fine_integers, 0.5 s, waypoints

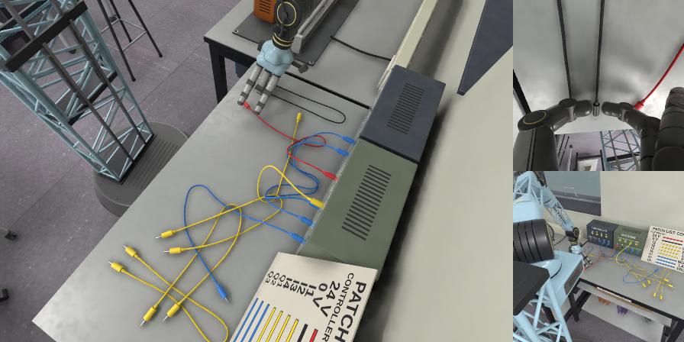R 601 185 21, -19 -12 -98, -11 -98 14, 13, tips 0 -22 157, 30 120 161, 0 15 158, -30 120 161. Camera 811 -469 712, -15 44 -89, 93 37 3
60099,18518,2127,29933,-1832,-2721,1301,0,-2158,15688,3034,12021,16105,0,1473,15818,-3035,12048,16077

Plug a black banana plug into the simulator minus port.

60030,18562,744,29936,-1830,-2713,1546,0,-2085,15768,3034,12563,15669,0,1795,16007,-3034,12524,15698
